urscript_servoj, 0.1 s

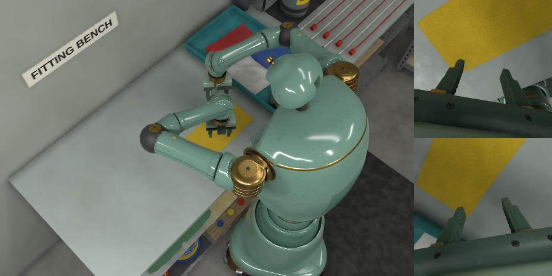R joints 87 24 -90 94 113 -101 -37, 510 -70 858, -7 5 -100, 66 75 -1, 60. L joints 99 22 -108 123 101 -89 89, 386 50 861, 4 -2 -100, -66 -75 -1, 60. Torso joints 290. Base. Camera -157 711 2330, 33 -36 -87, -73 -69 1
servoj([1.5174, 0.4179, -1.5708, 1.6452, 1.9641, -1.7603, -0.6519]) # right
rq_move(115) # right
servoj([1.7275, 0.3793, -1.8903, 2.1549, 1.7601, -1.5482, 1.5497]) # left
rq_move(116) # left
set_torso([0.290])
set_base([0.000, 0.000, 0.0000])

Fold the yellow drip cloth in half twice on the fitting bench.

servoj([1.4921, 0.3636, -1.5559, 1.5868, 1.9695, -1.7760, -0.7879]) # right
servoj([1.7177, 0.3239, -1.9071, 2.1262, 1.7297, -1.5307, 1.7219]) # left
set_base([0.000, 0.000, 0.0001])
